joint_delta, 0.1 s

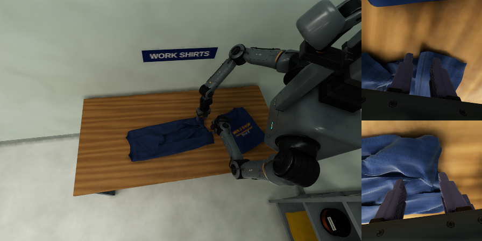R joints 61 29 -113 83 -47 -14 14, 373 -152 103, -7 11 -99, -80 -60 -1, 53. L joints 6 -2 -63 70 -11 -69 109, 252 -113 64, 5 -8 -100, -59 80 -10, 29. Torso joints 688. Base. Camera 391 502 1271, 9 -44 -89, -93 -36 8

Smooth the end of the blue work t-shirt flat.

R478478499457516503493500 L489544488570504514512502 B500500500
